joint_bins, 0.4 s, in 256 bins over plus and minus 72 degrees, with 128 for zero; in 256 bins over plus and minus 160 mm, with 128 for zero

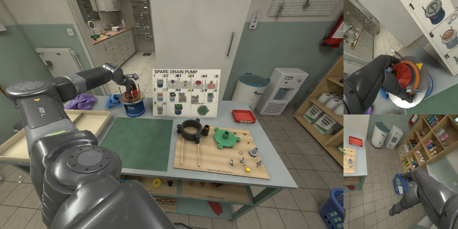R joints 6 125 29 106 116 -75 31, 375 -332 449, 0 0 -100, 100 0 0, 96, tips 15 -12 123, 21 106 124, 4 106 125, -13 107 122, -28 104 102. L joints 61 97 -67 76 80 -48 23, 364 736 137, 0 3 -100, -79 -62 -2, 96, tips 15 15 122, 21 -108 123, 4 -109 124, -12 -103 122, -28 -102 104. Torso joints 316. Base. Head 45 40. Camera 61 61 566, 53 54 -66, 71 -71 -2

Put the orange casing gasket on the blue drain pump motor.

128 128 128 128 128 128 128 255 128 128 128 128 128 128 128 128 128 128 128 128 128 128 128 128 128 129 128 128 127 127 248 128 128 128 128 128 128 128 128 128 128 128 128 128 128 128 128 128 128 128 128 128
